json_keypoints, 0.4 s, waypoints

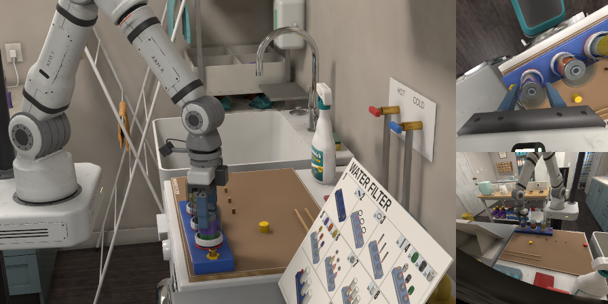R 449 -232 108, 0 0 -100, 29 96 0, 56. Base. Camera 450 -1549 708, 3 94 -33, 100 -5 -3
{"arm": {"points": [449.2, -231.9, 228.5, 438.2, -268.4, 108.4, 460.4, -195.3, 108.5]}, "base": [0.0, 0.0, 0.000]}

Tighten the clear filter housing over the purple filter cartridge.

{"arm": {"points": [449.3, -231.9, 228.2, 440.4, -276.6, 108.2, 458.4, -187.1, 108.3]}, "base": [0.2, -0.1, 0.000]}
